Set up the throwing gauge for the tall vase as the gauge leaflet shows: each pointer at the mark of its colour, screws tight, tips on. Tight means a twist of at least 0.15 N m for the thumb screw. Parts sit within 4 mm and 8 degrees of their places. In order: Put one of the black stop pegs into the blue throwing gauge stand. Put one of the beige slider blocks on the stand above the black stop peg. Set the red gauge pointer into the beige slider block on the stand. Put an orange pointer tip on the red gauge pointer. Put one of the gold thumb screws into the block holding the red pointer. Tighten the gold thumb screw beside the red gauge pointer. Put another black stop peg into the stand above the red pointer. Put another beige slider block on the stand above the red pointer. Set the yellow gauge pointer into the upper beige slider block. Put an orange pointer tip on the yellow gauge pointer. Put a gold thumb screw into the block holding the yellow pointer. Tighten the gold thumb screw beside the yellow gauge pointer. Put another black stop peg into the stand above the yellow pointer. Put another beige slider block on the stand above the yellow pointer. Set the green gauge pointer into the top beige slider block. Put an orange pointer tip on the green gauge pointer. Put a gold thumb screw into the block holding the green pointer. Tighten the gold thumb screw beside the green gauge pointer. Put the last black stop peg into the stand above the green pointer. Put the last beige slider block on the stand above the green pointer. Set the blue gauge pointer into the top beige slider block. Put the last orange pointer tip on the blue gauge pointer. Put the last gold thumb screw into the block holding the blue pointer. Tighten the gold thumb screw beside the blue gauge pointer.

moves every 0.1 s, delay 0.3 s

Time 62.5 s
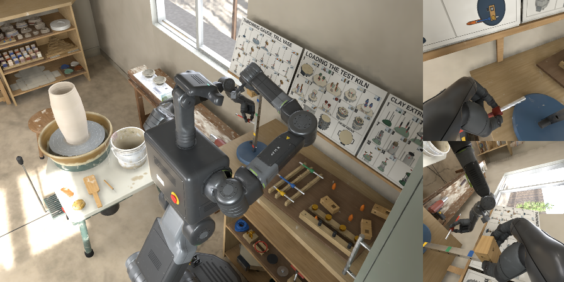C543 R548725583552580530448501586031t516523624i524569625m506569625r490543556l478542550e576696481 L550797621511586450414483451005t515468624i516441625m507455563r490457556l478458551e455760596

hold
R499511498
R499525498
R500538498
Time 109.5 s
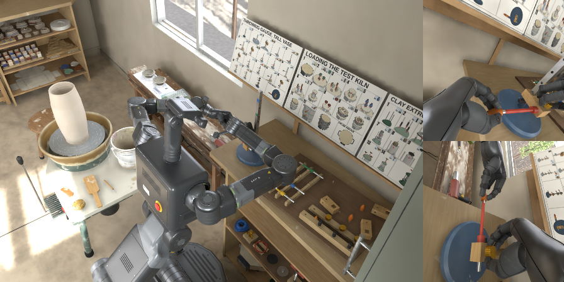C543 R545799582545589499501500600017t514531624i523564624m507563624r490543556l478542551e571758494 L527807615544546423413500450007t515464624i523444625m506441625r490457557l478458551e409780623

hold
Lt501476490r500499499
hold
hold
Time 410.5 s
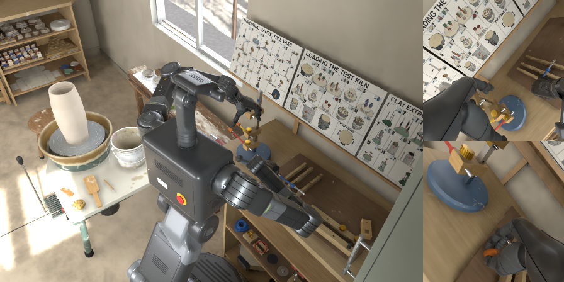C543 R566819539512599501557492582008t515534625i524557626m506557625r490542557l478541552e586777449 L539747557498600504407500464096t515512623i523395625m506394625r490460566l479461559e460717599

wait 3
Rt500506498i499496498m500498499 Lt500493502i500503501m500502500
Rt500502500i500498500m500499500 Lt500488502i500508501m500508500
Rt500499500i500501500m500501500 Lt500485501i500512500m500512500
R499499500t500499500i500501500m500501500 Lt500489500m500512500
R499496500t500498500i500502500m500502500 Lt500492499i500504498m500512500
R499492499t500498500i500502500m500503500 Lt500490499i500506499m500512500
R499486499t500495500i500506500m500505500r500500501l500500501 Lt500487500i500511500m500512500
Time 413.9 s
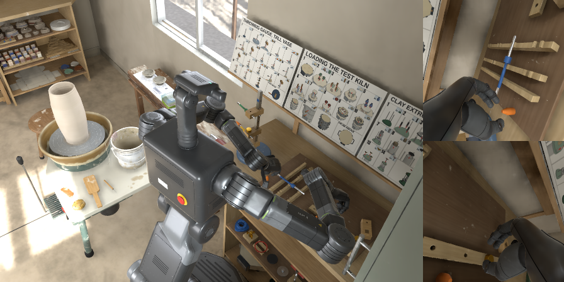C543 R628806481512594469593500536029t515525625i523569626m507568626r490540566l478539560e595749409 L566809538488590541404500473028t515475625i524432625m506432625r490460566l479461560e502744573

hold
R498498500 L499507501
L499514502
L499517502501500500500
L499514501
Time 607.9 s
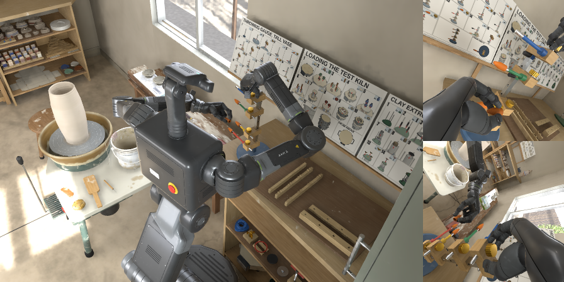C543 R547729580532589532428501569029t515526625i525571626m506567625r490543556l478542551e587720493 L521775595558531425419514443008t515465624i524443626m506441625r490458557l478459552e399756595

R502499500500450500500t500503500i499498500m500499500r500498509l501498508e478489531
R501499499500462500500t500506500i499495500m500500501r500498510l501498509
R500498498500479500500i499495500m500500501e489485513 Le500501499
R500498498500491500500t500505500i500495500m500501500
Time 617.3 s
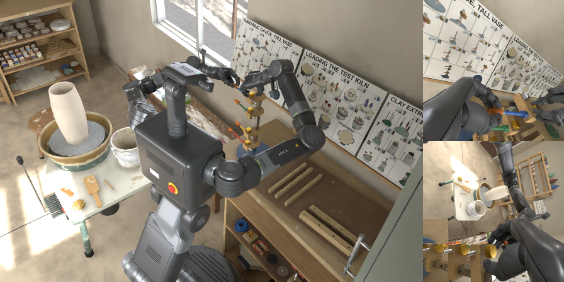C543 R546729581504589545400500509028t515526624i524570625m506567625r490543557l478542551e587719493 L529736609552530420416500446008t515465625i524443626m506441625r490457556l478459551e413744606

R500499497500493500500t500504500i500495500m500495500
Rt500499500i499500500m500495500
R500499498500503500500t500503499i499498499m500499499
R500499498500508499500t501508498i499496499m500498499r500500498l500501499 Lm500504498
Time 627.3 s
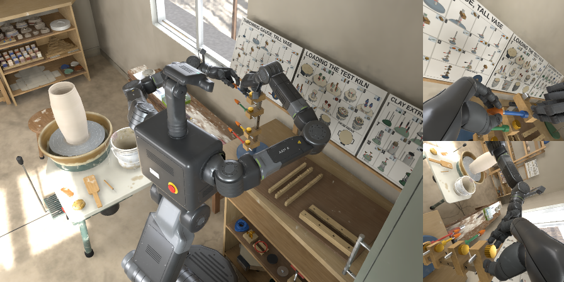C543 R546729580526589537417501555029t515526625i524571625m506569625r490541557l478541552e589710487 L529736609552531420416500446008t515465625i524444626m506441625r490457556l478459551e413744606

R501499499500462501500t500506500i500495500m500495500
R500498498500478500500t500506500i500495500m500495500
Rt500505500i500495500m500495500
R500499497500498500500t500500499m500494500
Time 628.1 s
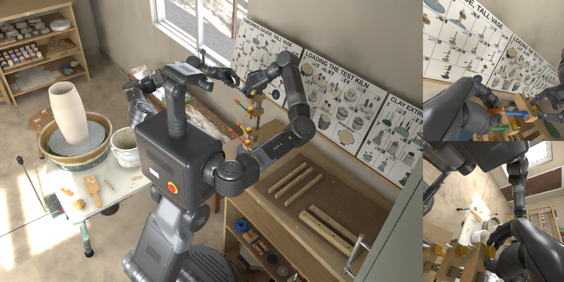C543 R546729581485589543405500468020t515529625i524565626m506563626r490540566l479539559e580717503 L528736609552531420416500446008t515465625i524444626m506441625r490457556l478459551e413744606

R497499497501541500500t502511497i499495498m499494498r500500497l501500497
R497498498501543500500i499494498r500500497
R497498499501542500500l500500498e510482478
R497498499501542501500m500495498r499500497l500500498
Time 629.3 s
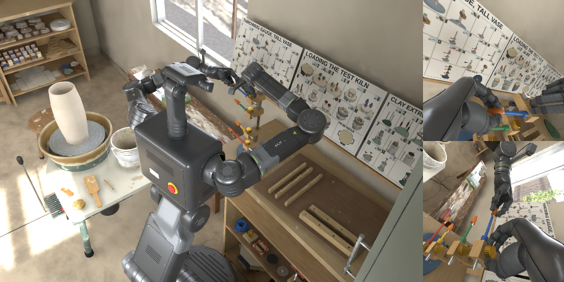C543 R546729581542589516464500593018t514531624i524565625m506563625r491541557l479540552e585699489 L528736609552531420416500446008t515465625i523443626m506441625r490457556l478459551e413744606

R501499498500508500500
hold
hold
hold
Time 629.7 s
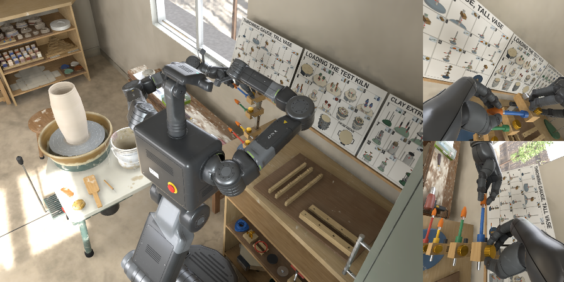C543 R546729581545589499502500600018t515531624i524565625m506563625r490542556l478541551e577692497 L528736610552531420416500446008t515465625i523443626m506441625r490457556l478459551e414744606

hold
R500499498500497499500t501506498i499497499m500497499 L500498499
R500499497500491499500t500501500i500499500m500499500 L500497498
R501499496500476500500t500499500i500501500m500501500
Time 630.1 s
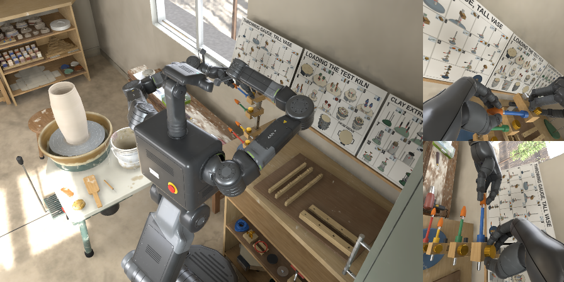C543 R546729581545589499503500600018t515531624i524565625m506563625r490542556l478542551e576691498 L529736609552531420416500446008t515465625i523443626m506441625r490457556l478459551e414744606

R501499495500460501500t499499500i500501500m500502500
R502499494500452501500t499498500i500502500m500502500e527527473
R502499495500450500500t500498500i500502500m500503500
R502499496500450500500t500497500i500503500m500503500
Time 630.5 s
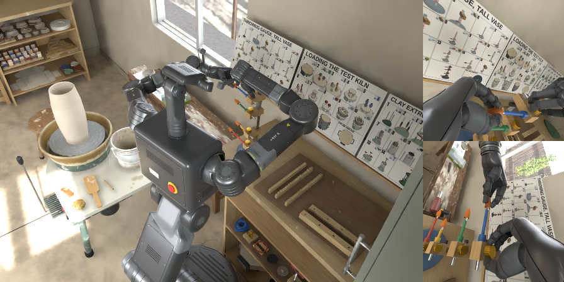C543 R546729581545589509480501598021t515529625i524567625m506564626r490542556l478542551e580694495 L528736609552531420416500446008t515465625i523443626m506441625r490457556l478459551e414744606

R502499497500451501500
R503499498500450501500 L500499499
R504499498500449501500t500499500r500500501
R503499499500448501500t500499500i500498500r500498503l500499501
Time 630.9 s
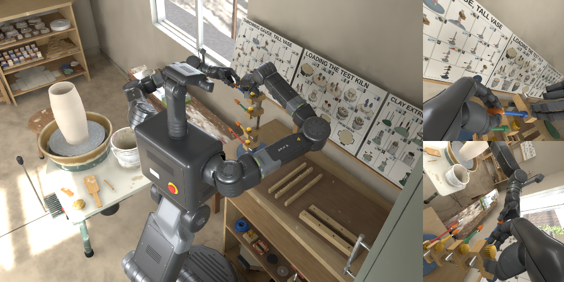C543 R546729580532589532427501569026t515527624i524570626m506567626r490542556l478542551e588705486 L529736609552531420416500446008t514465625i523443626m506441625r490457556l478459551e413744606

R502499499500449501500t501502500m500498500r500498510l501497509
R501499499500462501500t501505500i500495500m500494500
R500499498500478500500i500495500
R500499498500491499500t500505500i500495500m500494500e493494508
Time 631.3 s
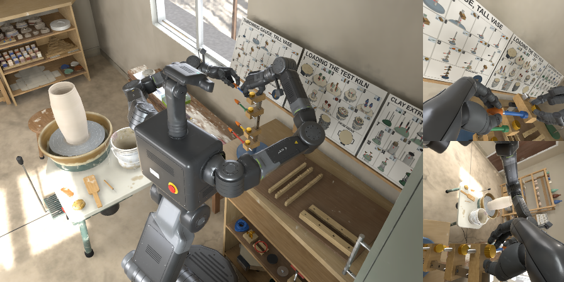C543 R547728581498589545400500495028t514526624i524570625m506568626r490541558l478541551e586716494 L529736609552531420416500446008t514465625i523443626m506441625r490457556l478459551e414744606

Rt500499500i500494500m500499499
R500499498499502500500t500502499i500498500m500498499
R500499498499506500500t500507498i499497499m500496498r500500499l500501499
R499499498500518500500t501512497i499497498m500495498r500500497l501500497
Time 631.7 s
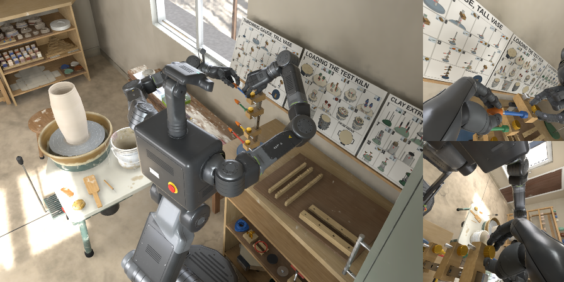C543 R546728581485589543406500467020t515529625i524565626m506563626r490540566l479539559e581716502 L529736609552531420416500446008t514465625i523443626m506441625r490457556l478459551e413744606

R498499497500532499500t501509498l501500497
R498499497500541500500t501509498i499496499r500500497l501500497e520496469
R497498497501543500500t501510497i499495499m500495498r500500497l500500497
R497499498501543500500t501511497i499494499m500494498r500500497 Lt503487496i499507497
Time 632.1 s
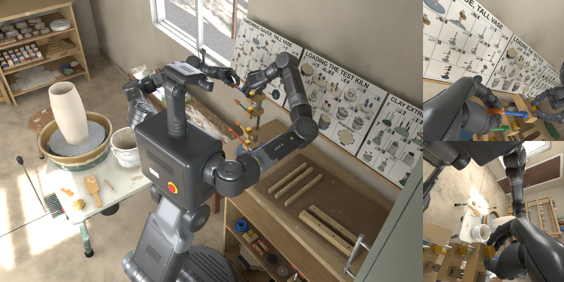C543 R546729581490589544403500477019t515530624i524564626m506562625r490540565l479539558e582716500 L529736609552531420416500446008t514465625i523443626m506441625r490457556l478459551e414744606

R497499499501543500500r500500497l500500498
R497498499501543500500r500501497l500501498
R498499499501543500500i499494498e493468498
R498499500501543500500
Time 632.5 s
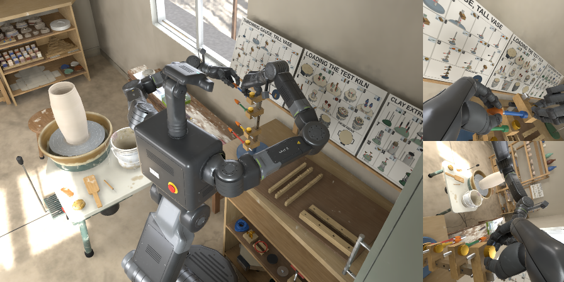C543 R546729581520589540409501542018t515531624i524565626m506562625r490540560l479539554e589712488 L529736609552531420416500446008t515465625i524444626m506441625r490457556l478459551e413743606

R498499500500543500500r500501498l500501499
R499498501500543500500
R499498501500543499500e472472525
R500498500501532499500t502511497r499501499l500501499
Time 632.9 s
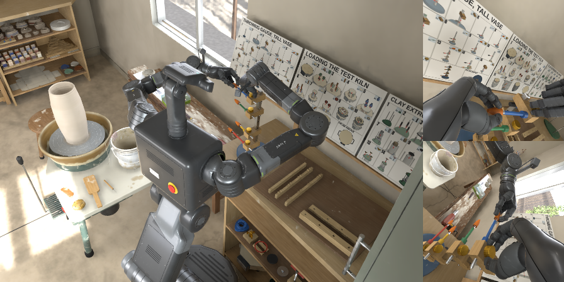C543 R546729581539589523449500586018t515530624i524564625m506562625r490541558l479540552e587700487 L529736609552531420416500446008t515465625i524443626m506441625r490457556l478459551e414744606

R500498499501518499500t501509498i499495499m500495499
R500499498500505500500t500504499i500498499m500498499r500501500
R500499497500496500500t499500500i500501500m500500499r501499500l500499501
R501499496500480500500t500499500i500501500m500501500
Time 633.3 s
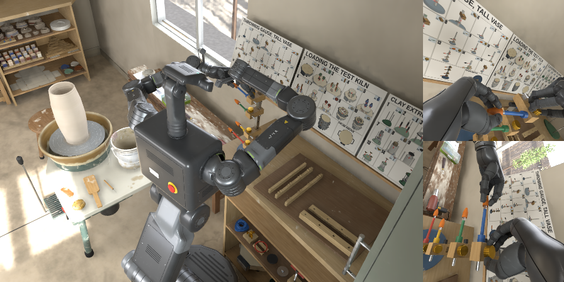C543 R546729581545589501497500600018t515530624i524564625m506562625r490542556l478541551e577690496 L528736610552531420416500446008t515465625i524443626m506441625r490457556l478459551e414744606

R501499495500462500500t500498500i500502500m500502500
R502499494500452500500t500498500i500502500m500502500
R502499495500450500500t500496500i500503500m500503500
R502499496500452500500t500497500m500503500
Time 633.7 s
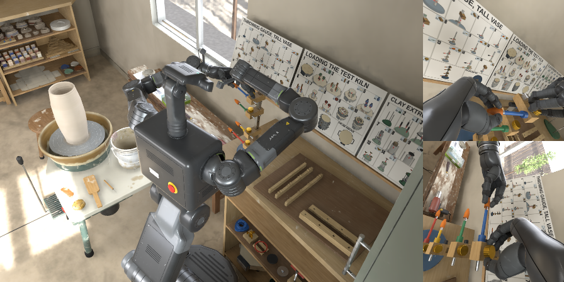C543 R546729581545589508482500598021t515529624i524566625m506564626r491541556l478541552e579691494 L529736609552531420416500446008t515465625i524443626m506441625r490457556l478459551e414744606

R502499497500453501500i500501500
R503499498500452501500i500499500m500502500r500499502l501500502
R504499498500450501500r500499504e495524518
R504499499500449500500r499501505l501499505e487517527
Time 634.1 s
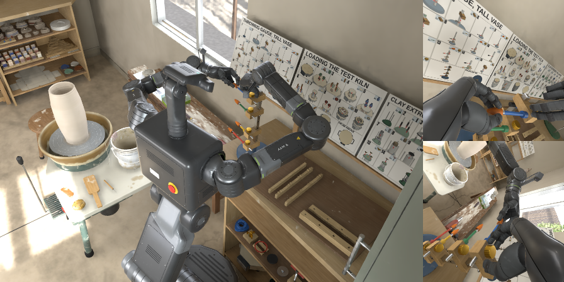C543 R546729580530589534424501565028t515525624i524569625m506567626r491541556l478541552e588704486 L529736609552531420416500446008t515465625i524444626m506441625r490457556l478459551e414744606

R503499499500449500500r499500506l500499503e479510535
R502499499500457501500t500505500i500495500m500494500r500500506l500499505
R500499498500473501500
R500499498500488500500t500505500i500495500m500494500r500500502
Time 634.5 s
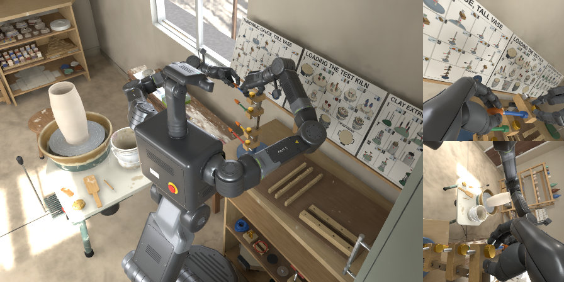C543 R547728581501589545400501500029t515525624i524568625m506569626r490541561l479540556e587714492 L529736609552531420416500446008t515465625i524444626m506441625r490457556l478459551e414744606

Rt500504500i500501500m500494500
R501499497499501499500t500499500m500494500
R500499498499504499500t500504499i499496499m500497498
R499500498500514499500t501509498i499493499m500496497r500500497l501500498
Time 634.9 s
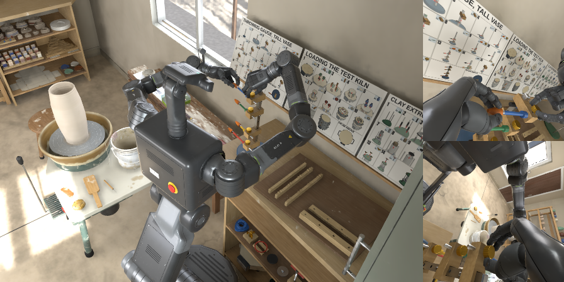C543 R546728581484589543406500467020t515529625i524565626m506563626r490540566l478539559e581715502 L528736609552531420416500446008t515465625i524443626m506441625r490457556l478459551e414744606

R499500498500528500500t501511497e518498474
R499499497500539500500t501509497r500500497l501500497
R498499497501542500500t502510497i499495498m500495498r500500497
R497499498501543500500t502510497i499493498m499494497r500500497l501500498
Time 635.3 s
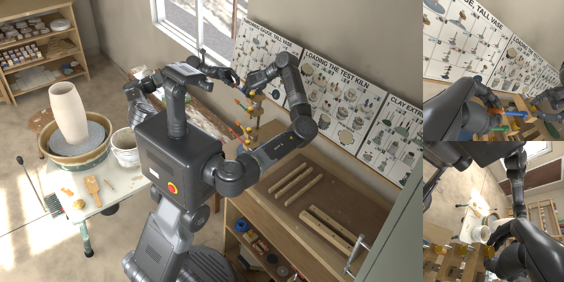C543 R546729581491589544402500480019t515529625i524564626m506562626r490540564l479539558e582715500 L528736609552531420416500446008t515465625i524443626m506441625r490457556l478459551e414744606

R497499499501543500500t502511497r500500497l500500498
R498499499501543500500r500500497l500500498
R498499499501543500500l500500498
R498499499501543501500r500501497l500501498e488466503
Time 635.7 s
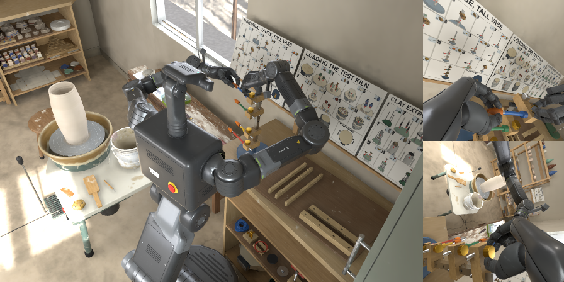C543 R546729581518589541408501538018t515530624i524564625m506562625r490540561l479539555e589711488 L529736609552531420416500446008t515465625i524443626m506441625r490457556l478459551e413743606

R498499500500543500500
R498499500500543500500
R499498501500544499500m500495498r499501499l500501499
R499498500501537499500
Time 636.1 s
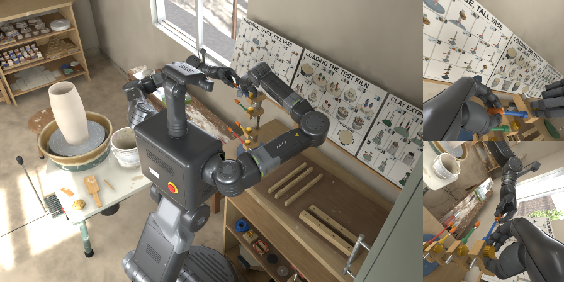C543 R546729581538589525445500584018t515530624i524564626m506562625r490541558l479540553e587700486 L529736609552531420416500446008t515465625i524443626m506441625r490457556l478459551e414743606

R500498499501523499500
R500499498500511499500t501511497r500502499l500501499
hold
hold
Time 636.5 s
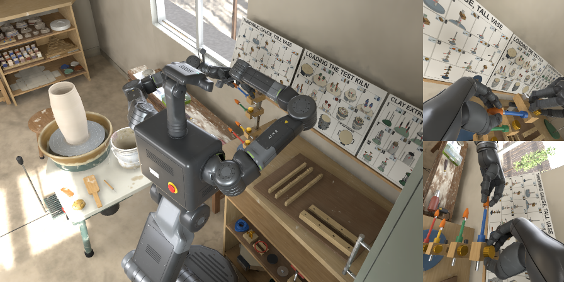C543 R546729581545589502496500600018t515530624i524564626m506562625r490542557l478541552e578689495 L528736609552531420416500446008t515465625i524443626m506441625r490457556l478459551e414744606

R500499497500500500500
hold
R500499498500499500500t500508498i499494498m500496499
R500499497500497500500t500503500i500498500m500499500
R500499497500491500500t500499500i500501500m500501500e505501494
R500499496500475500500t500499500i500501500
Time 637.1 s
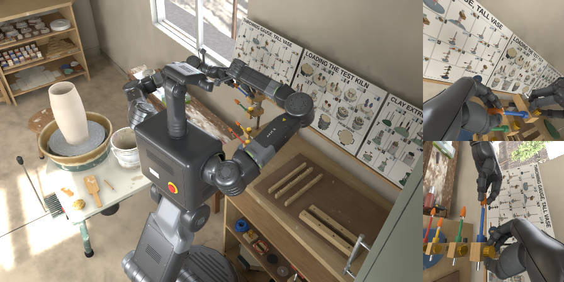C543 R546729581546589499502500600018t515530624i524564626m506562625r490543556l478542551e575688497 L529736609552531420416500446008t515465625i524443626m506441625r490457556l478459551e414744606

R501500495499460500500t500498500i500502500m500502500
R503499494500452501500t500498500i500502500m500502500
R503499495500451501500t500497500i500503500m500503500
R503499496501451501500m500503499
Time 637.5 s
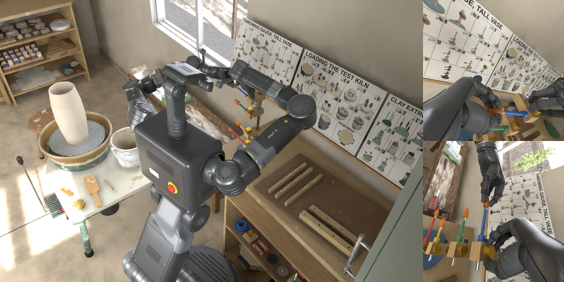C543 R545729581545589506486500599021t515529624i524566626m506564626r490543556l478542551e579689493 L528736609552531420416500446008t515465625i524443626m506441625r490457556l478459551e414744606

R502499498501452500500m500502499
R503499498500452500500
R504499498500450500500i500500499
R504499498500449501500i500500499r500500503l500499501
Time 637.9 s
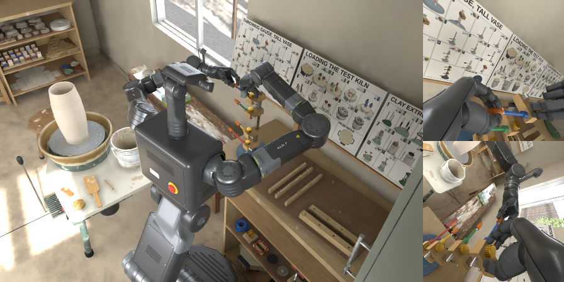C543 R546729580531589533427501568028t515526624i524570626m506567625r490543556l478542551e588703485 L529736609552531420416500446008t515465625i524444626m506441625r490457556l478459551e414744606

R503499499500449501500t500501500i499497500r500497510l501497509
R502499499500461500500t500505500i499496500m501496500
R500499499500477500500i500495500
R500499498500490499500t500505500i500495500m500496500
